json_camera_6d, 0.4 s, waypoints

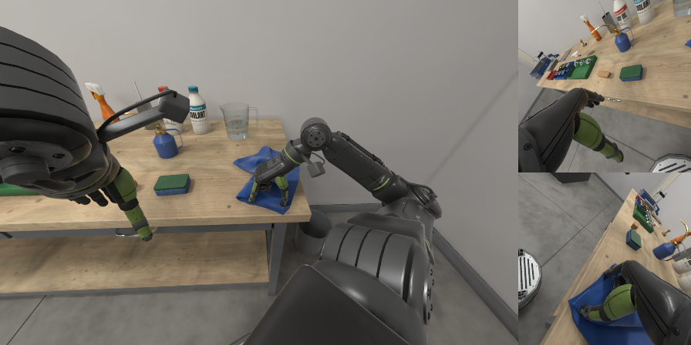R 27 74 510, 1 78 63, -100 2 0, 49, tips 37 7 124, 21 99 126, 6 44 70, -10 41 63, -21 40 57. L -210 64 285, 0 78 63, 73 43 -53, 96, tips 15 12 123, 21 -106 124, 4 -106 125, -13 -107 122, -28 -104 102. Head -47 39. Camera 394, 0 -78 -63
{"right": {"position": [0.027, 0.074, 0.510], "rotation": [0.013, 0.625, -0.780, -1.000, 0.016, -0.004], "gripper": 0.049, "thumb": [0.037, 0.007, 0.124], "index": [0.021, 0.099, 0.126], "middle": [0.006, 0.044, 0.070], "ring": [-0.010, 0.041, 0.063], "little": [-0.021, 0.040, 0.057]}, "left": {"position": [-0.210, 0.064, 0.285], "rotation": [0.680, -0.460, 0.572, 0.733, 0.426, -0.530], "gripper": 0.096, "thumb": [0.015, 0.012, 0.123], "index": [0.021, -0.106, 0.124], "middle": [0.004, -0.106, 0.125], "ring": [-0.013, -0.107, 0.122], "little": [-0.028, -0.104, 0.102]}, "head": [-0.823, 0.678]}

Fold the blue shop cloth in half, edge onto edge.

{"right": {"position": [0.025, 0.083, 0.507], "rotation": [0.272, 0.607, -0.747, -0.962, 0.180, -0.204], "gripper": 0.057, "thumb": [0.039, 0.000, 0.122], "index": [0.021, 0.103, 0.125], "middle": [0.006, 0.044, 0.070], "ring": [-0.010, 0.041, 0.063], "little": [-0.021, 0.040, 0.056]}, "left": {"position": [-0.210, 0.064, 0.285], "rotation": [0.680, -0.460, 0.571, 0.733, 0.426, -0.530], "gripper": 0.096, "thumb": [0.015, 0.012, 0.123], "index": [0.021, -0.106, 0.124], "middle": [0.004, -0.106, 0.125], "ring": [-0.013, -0.107, 0.122], "little": [-0.028, -0.104, 0.102]}, "head": [-0.822, 0.677]}
